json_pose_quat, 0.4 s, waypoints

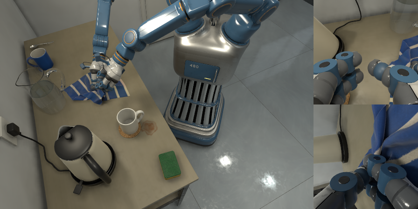R 483 -458 850, 86 20 -47, -45 -10 -88, 0, tips 0 0 113, 17 6 118, -19 6 118. L 554 -350 982, 62 -49 -61, -69 -71 -13, 6, tips 0 14 114, 15 -15 116, -15 -14 116. Camera 951 52 1584, -51 -22 -83, -33 94 -4
{"right": {"position": [0.483, -0.458, 0.850], "rotation": [0.406, -0.671, 0.532, -0.320], "gripper": 0.000, "thumb": [0.000, 0.000, 0.113], "index": [0.017, 0.006, 0.118], "middle": [-0.019, 0.006, 0.118]}, "left": {"position": [0.554, -0.350, 0.982], "rotation": [0.111, 0.819, -0.365, 0.430], "gripper": 0.006, "thumb": [0.000, 0.014, 0.114], "index": [0.015, -0.015, 0.116], "middle": [-0.015, -0.014, 0.116]}}

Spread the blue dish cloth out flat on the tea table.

{"right": {"thumb": [0.000, 0.006, 0.109], "index": [0.016, 0.000, 0.115], "middle": [-0.015, 0.000, 0.115]}, "left": {"position": [0.545, -0.342, 0.987], "rotation": [0.150, 0.879, -0.257, 0.372], "gripper": 0.010, "thumb": [0.000, 0.017, 0.116], "index": [0.015, -0.015, 0.117], "middle": [-0.015, -0.015, 0.117]}}
